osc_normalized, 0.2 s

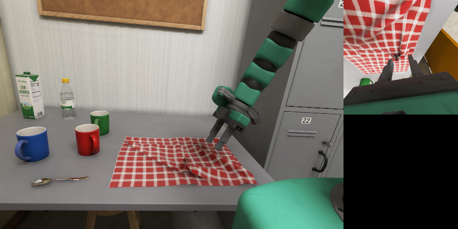R 434 107 106, -13 46 -88, -96 -29 -1, 40. Camera -80 302 362, 95 -9 -31, -7 -99 8

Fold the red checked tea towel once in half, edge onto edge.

[0.082, 0.096, -0.017, -0.029, -0.024, 0.213, 0.27]
